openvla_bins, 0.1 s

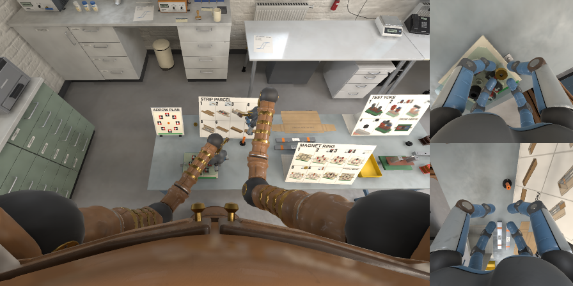R 237 -79 1014, 0 45 89, 71 -63 32, 46, tips 0 -32 179, 32 0 179, 0 33 179, -32 0 179. L 3 120 1101, 0 45 89, 100 -8 4, 42, tips 0 31 179, 31 0 179, 0 -31 179, -31 0 178. Base. Head 0 63. Camera 1106, 0 -45 -89

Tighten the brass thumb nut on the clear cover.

128 128 128 128 128 128 59 128 128 128 128 128 128 128 128 128 128 128 128 128 128 128 130 111 95 55 128 128 128 128 128 128 128 128 128 128 128 128 128 128 128 128 128
